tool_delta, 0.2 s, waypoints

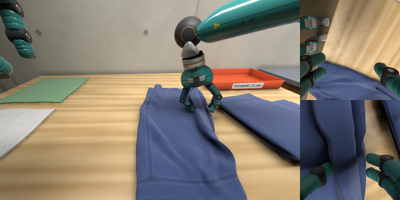R 177 229 316, 33 94 -9, 91 -34 -25, 45, tips 0 -32 145, 12 30 147, -12 30 146. L -163 22 135, 0 100 0, -39 0 92, 69, tips 0 44 146, 12 -43 147, -12 -42 146. Base. Head -20 32. Camera 264, 0 53 85, 100 0 0

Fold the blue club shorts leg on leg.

R501500500499500500494t500504500i500496500m500497500 L500500500500500500501t500500500i500500500m500500500 B500500500
